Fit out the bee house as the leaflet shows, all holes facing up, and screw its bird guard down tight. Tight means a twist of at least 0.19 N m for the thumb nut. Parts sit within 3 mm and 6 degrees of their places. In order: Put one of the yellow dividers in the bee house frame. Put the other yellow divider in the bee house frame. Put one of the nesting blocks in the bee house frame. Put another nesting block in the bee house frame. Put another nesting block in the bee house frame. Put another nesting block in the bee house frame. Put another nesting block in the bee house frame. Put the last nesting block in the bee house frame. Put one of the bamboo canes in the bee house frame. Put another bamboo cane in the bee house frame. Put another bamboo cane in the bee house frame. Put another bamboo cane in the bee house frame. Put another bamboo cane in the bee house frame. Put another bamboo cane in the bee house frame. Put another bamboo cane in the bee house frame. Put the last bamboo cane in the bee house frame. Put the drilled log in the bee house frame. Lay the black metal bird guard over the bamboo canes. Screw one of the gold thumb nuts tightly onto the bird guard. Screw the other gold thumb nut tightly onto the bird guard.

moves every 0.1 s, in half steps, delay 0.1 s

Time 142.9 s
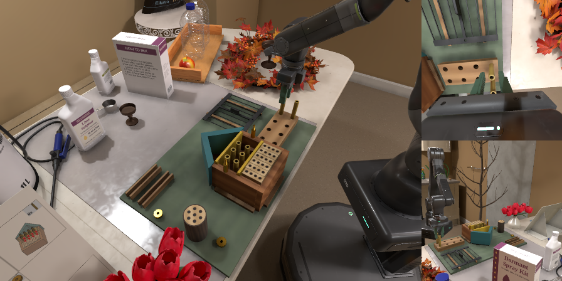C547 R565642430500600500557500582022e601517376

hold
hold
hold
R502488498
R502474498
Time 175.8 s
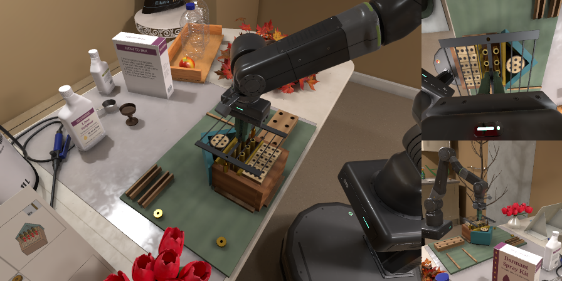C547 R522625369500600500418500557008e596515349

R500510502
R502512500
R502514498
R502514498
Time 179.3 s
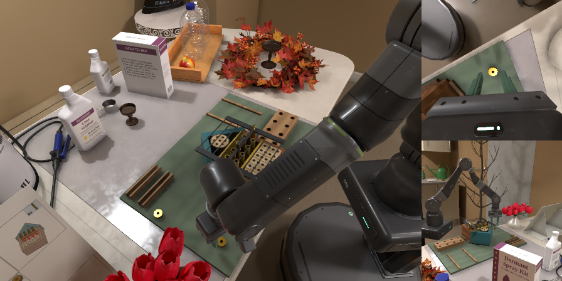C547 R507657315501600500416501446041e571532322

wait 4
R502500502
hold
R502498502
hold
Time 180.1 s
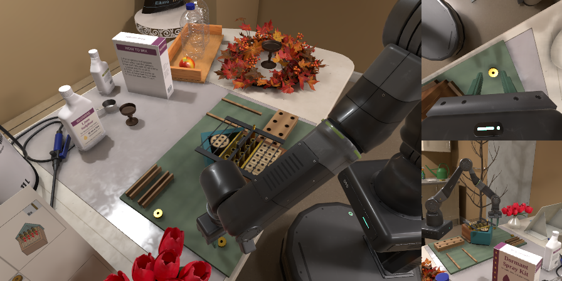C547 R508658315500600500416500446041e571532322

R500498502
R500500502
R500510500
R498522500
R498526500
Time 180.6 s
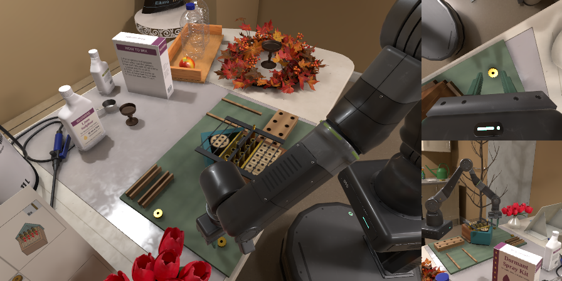C547 R507660315500600500416500446041e570533322

R500524502
R502514502
R502504502
hold
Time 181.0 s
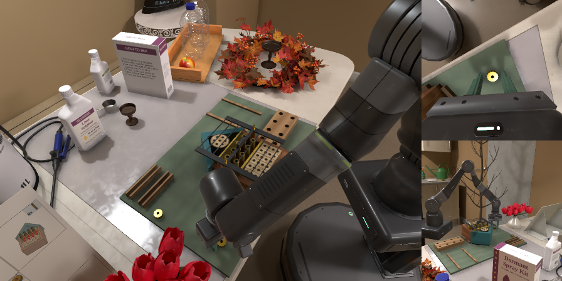C547 R507664315500600500416500446041e567535321

R502498500500500500460
hold
hold
hold
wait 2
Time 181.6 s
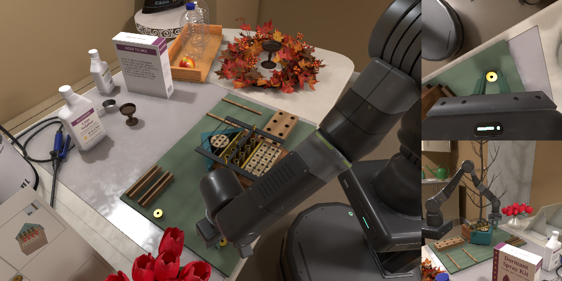C547 R507664315500600500416500446024e567535321

R500494502
R500484502
R502464500
R502442500
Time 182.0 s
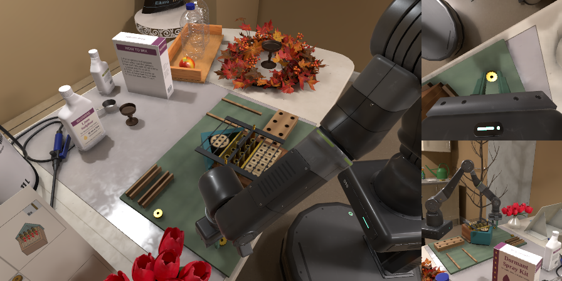C547 R507662315500600500416501446024e568535321

R502432500
R502434502
R500450502
R500476500
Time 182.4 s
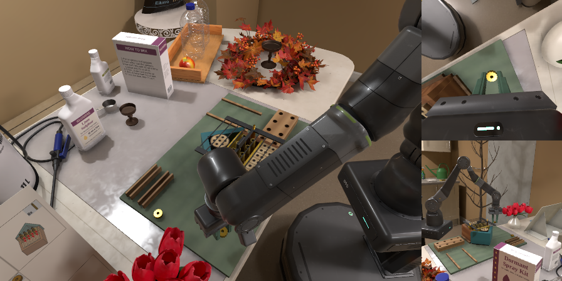C547 R507648315500600500416500446024e575529324

hold
hold
R502498502
R502484504500498502500
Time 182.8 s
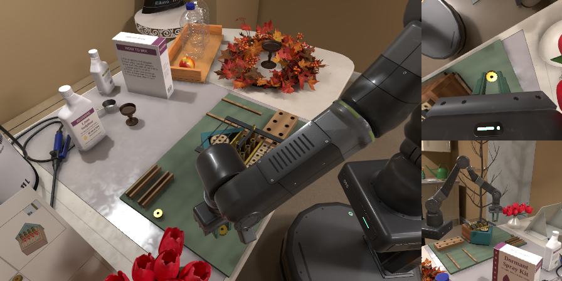C547 R507647315500600500416501446024e576528324

R502458510500494502500
R503432526500482500500
R506420550500468500500
R507424574500454500500
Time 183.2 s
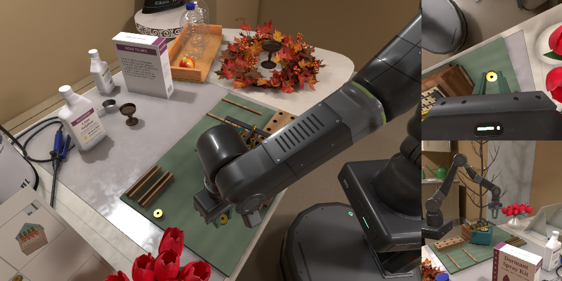C547 R507637319500600500422500438024e580524327

R509434590500444498500
R509442596500438498500
R510450598500436500500
R511458590500440500500
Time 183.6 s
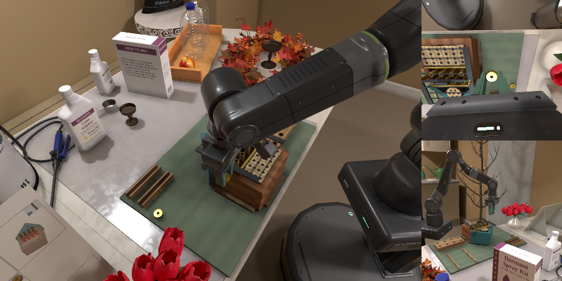C547 R509623338500600500455500411024e588518337

R509466576502450500500
R504478554502464500500
R505490532500478500500
R503504514500490500500
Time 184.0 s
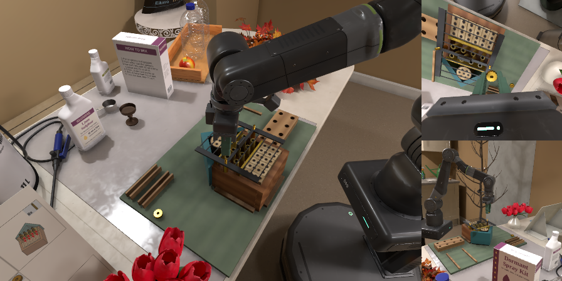C547 R511617354500600500488500401024e593516344

R502514504
R502514500
hold
R502500500
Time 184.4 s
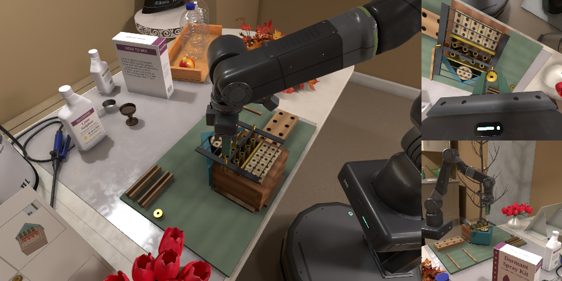C547 R511619354501600500489500401024e591516344

hold
hold
R502510498
R502524498
R502534500
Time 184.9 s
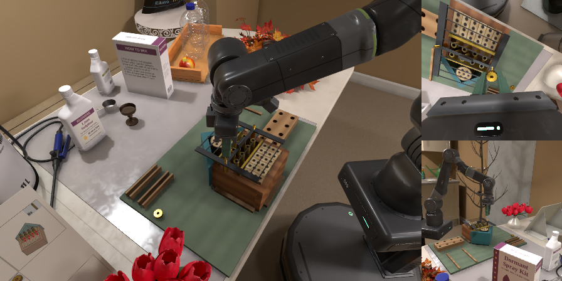C547 R511621354500600500489500401024e591517344

R502536500
R502528500
R502518498
R502508500
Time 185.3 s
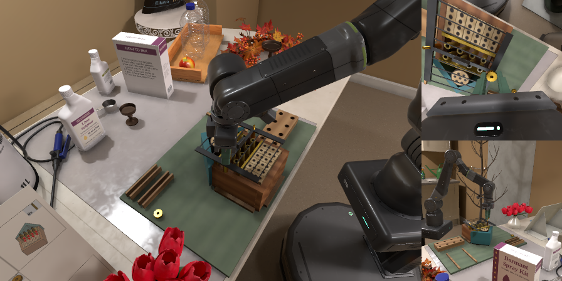C547 R511628354500600500489500401024e587518343

R502506500
hold
hold
hold
R502506500
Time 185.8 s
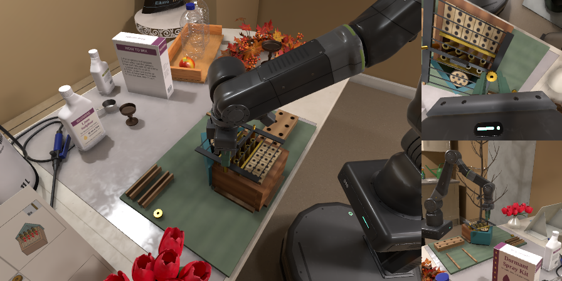C547 R511629354500600500489500401024e587519343

R502512500500508500500
R502510500500546500500
R502504502500588500500
R502504502500608500500
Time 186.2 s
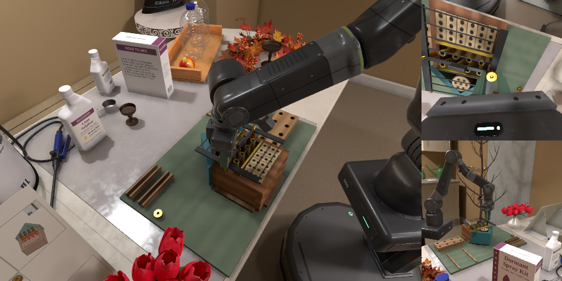C547 R510631354500600500456500410024e586519343

R502504500500614500500
R502504500500614500500
R502504500500612500500
R502504500500612500500
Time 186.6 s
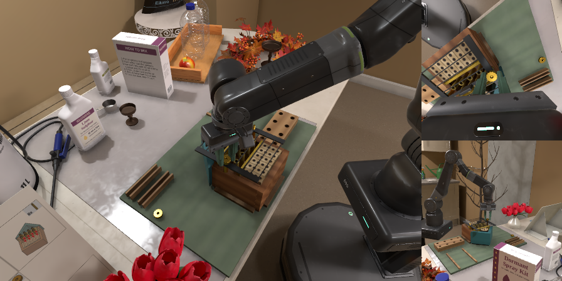C547 R511631354500600500407500463024e586519343

R502504500500614500500
R502504500500614500500
R502504500500614500500
R502504500500612500500
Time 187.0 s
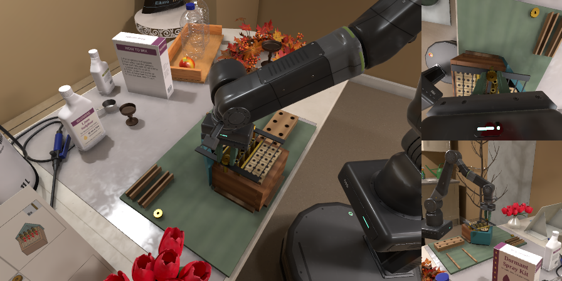C547 R511631354500600500411500545024e586519343

R500504500500612500500
R500504500500614500500
R500504500500614500500
R500504500500612500500
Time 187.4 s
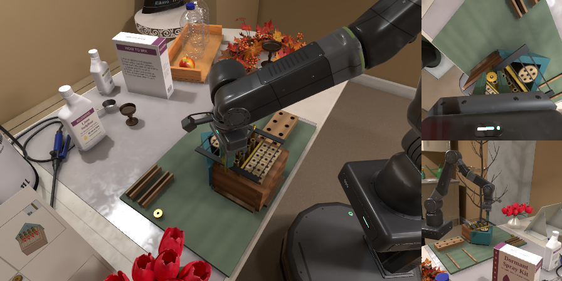C547 R511631354500600500475500597024e586519343

R500504502500612500500
R500504502500614500500
R500504500500614500500
R500504502500614500500
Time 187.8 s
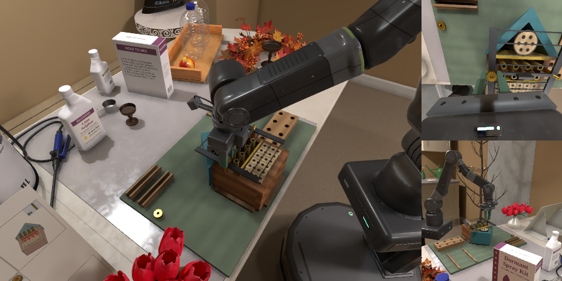C547 R511631354500600500555500583024e586519343

R500502502500614500500
R502502502500612500500
R502502502500612500500
R502502502500614500500
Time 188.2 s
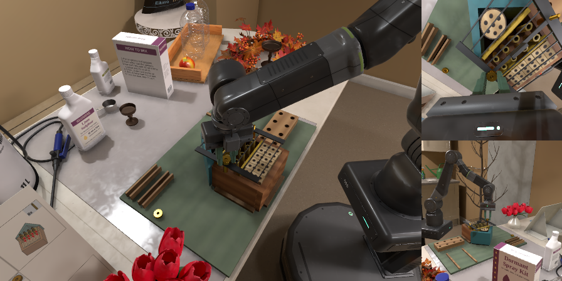C547 R511631354500600500600500504024e586519343

R502502502500614500500
R502502502500614500500
R502502502500612500500
R502502502500612500500
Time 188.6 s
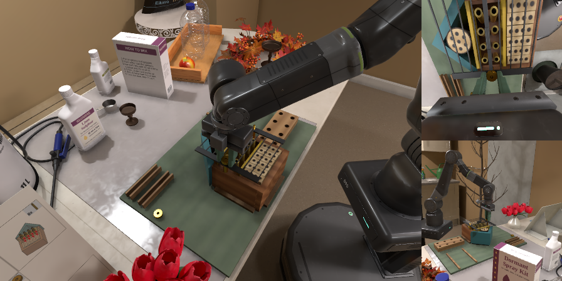C547 R510631354500600500569500428024e586519343

R502502502500606500500
R502502502500566500500
R504502502500524500500
hold
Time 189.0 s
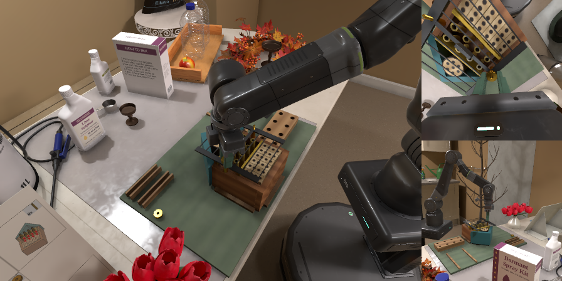C547 R510631354500600500525500403024e586519343

hold
R504502500500500500515
R504502500500500500511
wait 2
R502498502500494500500
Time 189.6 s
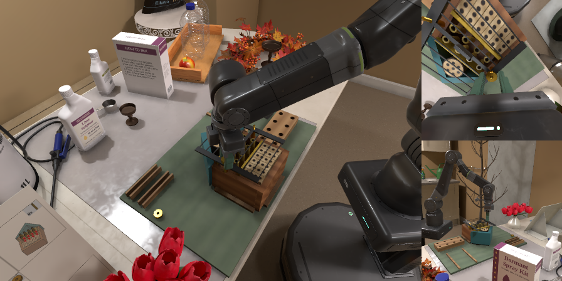C547 R511631354500600500525500403039e586519343

R502498502500454500500
R502498500500410500500
R502498500500392500500
R502498500500390500500
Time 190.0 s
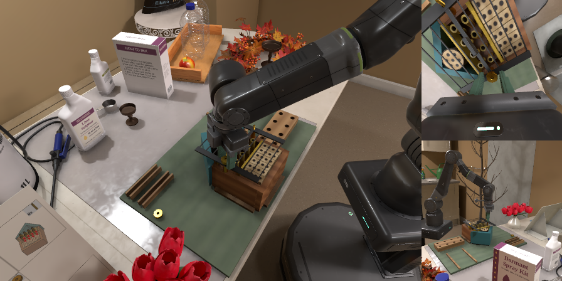C547 R511631354500600500556500417035e586519343

R502498500500388500500
R502498500500388500500
R502498500500388500500
R502498500500388500500
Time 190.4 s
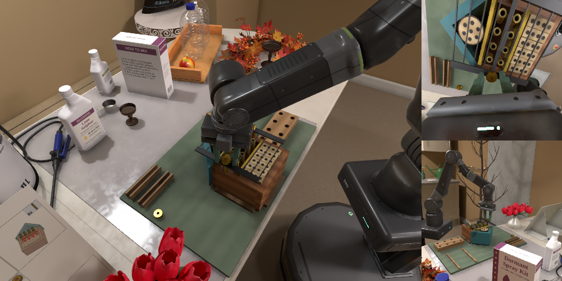C547 R511631354500600500599500487035e586519343

R502498500500388500500
R502500500500388500500
R502500500500388500500
R502500500500388500500
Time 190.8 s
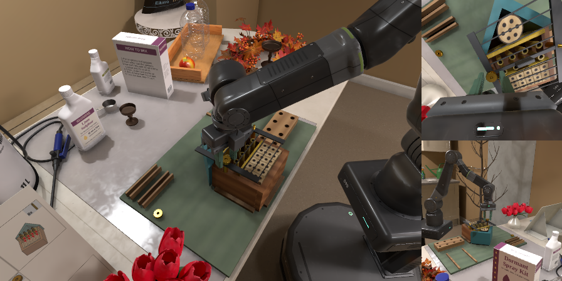C547 R511631354500600500568500574035e586519343

R502498500500388500500
R502498500500388500500
R502498500500388500500
R502498500500388500500
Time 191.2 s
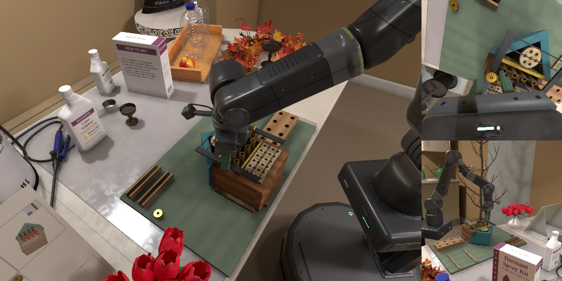C547 R511631354500600500500500600035e586519343

R502498500500390500500
R502500500500390500500
R502500500500388500500
R502498500500388500500
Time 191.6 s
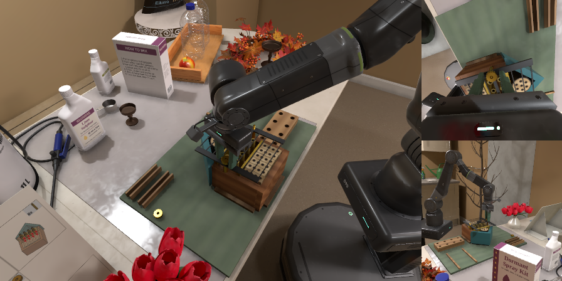C547 R511631354500600500419500559035e586519343

R502498500500388500500
R502498500500388500500
R502498500500388500500
R502498500500388502500
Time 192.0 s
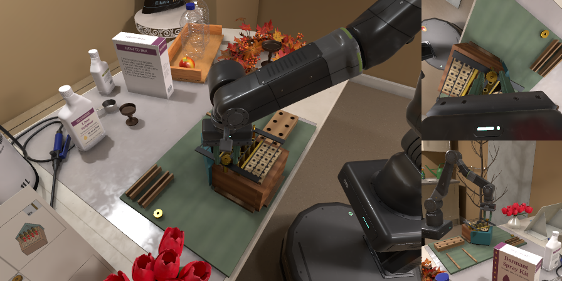C547 R511631354500600500402500478035e585519343

R502498500500388502500
R502498500500388500500
R502500498500388500500
R502500500500396500466
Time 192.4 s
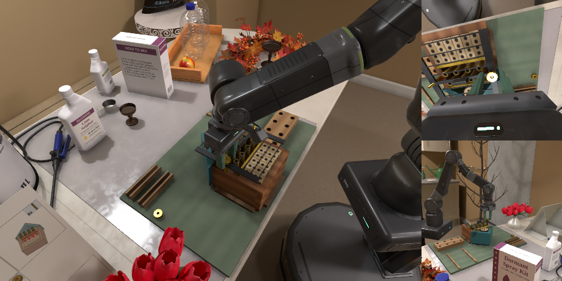C547 R511631354500600500452500412035e586519343

R502498500500436500500
R502498500500478500500
hold
hold
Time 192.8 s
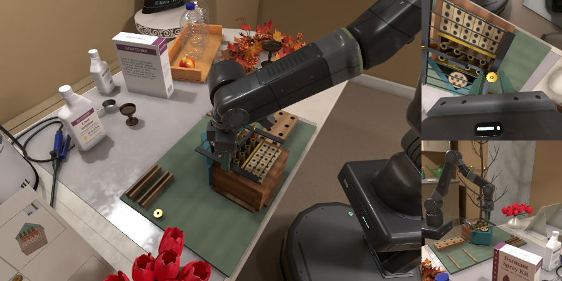C547 R511631354500600500490500401027e586519343

hold
R502498500500508500500
R502498500500546500500
R502498502500588500500
